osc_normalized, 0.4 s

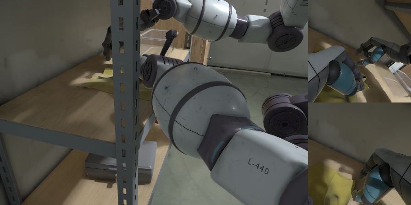R 714 -256 505, 19 20 -96, 98 2 20, 19, tips 22 31 153, 22 86 155, 9 54 93. L 587 -210 509, -1 -94 -35, -100 0 1, 0, tips 21 -48 153, 25 -67 155, 9 -56 80. Camera 359 517 757, 22 -86 -45, -96 -27 4

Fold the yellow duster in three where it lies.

[-0.215, -0.181, 0.016, 0.417, 0.030, 0.052, 0.68, 0.000, 0.000, 0.000, 0.000, 0.000, 0.000, 0.000, 0.000, 0.000, 0.000, 0.000, 0.000, 0.000, 0.000, 0.000, 1.00, 0.000, 0.000, 0.000, 0.000, 0.000, 0.000, 0.000, 0.000, 0.000]
